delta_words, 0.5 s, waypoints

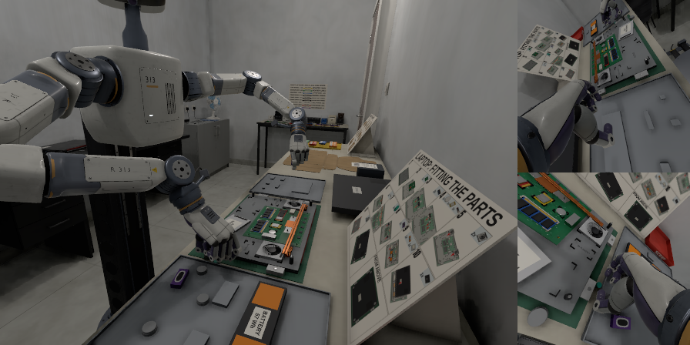R -91 376 506, -7 100 3, 95 7 -32, 18, tips 17 24 107, 17 70 108, 6 44 75, -10 40 66, -21 39 60. L 151 289 996, 0 100 0, 7 0 100, 34, tips 15 -13 109, 15 -80 110, 6 -44 75, -10 -40 66, -21 -39 60. Base. Camera 380, 1 30 95, 100 -3 0

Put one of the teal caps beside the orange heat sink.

R right 0 close 4t500502500i500496500m500499500r500500500l500501499 L right 0 cw 1 close 1t500500500i500500499m500500500r500500500l500500501 B500500500
